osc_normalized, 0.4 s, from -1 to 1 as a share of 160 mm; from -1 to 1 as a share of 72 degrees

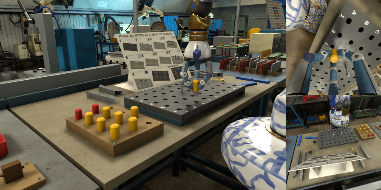R 378 -15 102, 0 0 -100, 100 1 0, 17, tips 0 -16 146, 16 10 147, -13 7 145. Base. Camera -33 635 298, 69 -66 -29, -70 -72 -2

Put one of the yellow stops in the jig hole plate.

[-0.014, -0.005, -0.029, 0.000, 0.000, 0.000, 0.97, 0.000, 0.000, 0.000, 0.000, 0.000, 0.000, 0.000, 0.000, 0.000, 0.000, 0.000, 0.000]
